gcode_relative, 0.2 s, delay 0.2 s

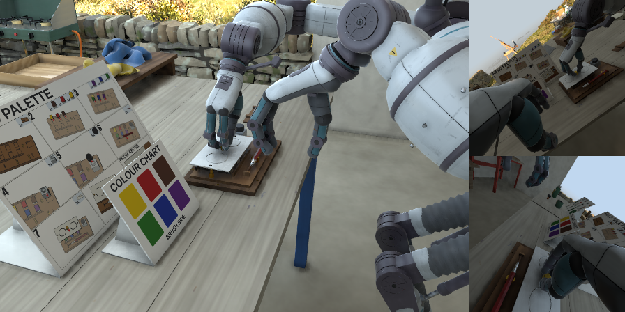R 619 238 74, 2 2 -100, 18 98 3, 9, tips 22 42 153, 30 70 154, 6 72 154. L 421 443 192, -1 0 -100, -100 9 1, 59, tips 21 -18 153, 30 -98 155, 6 -98 155. Base. Camera 315 1128 540, 26 -84 -48, -95 -30 -1

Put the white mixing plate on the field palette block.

T1 G91 G1 X0.0 Y-0.1 Z-2.2 A0.0 B0.0 C0.3 S0.0
T2 G91 G1 X0.0 Y0.0 Z0.0 A0.0 B0.0 C0.0 S59.5
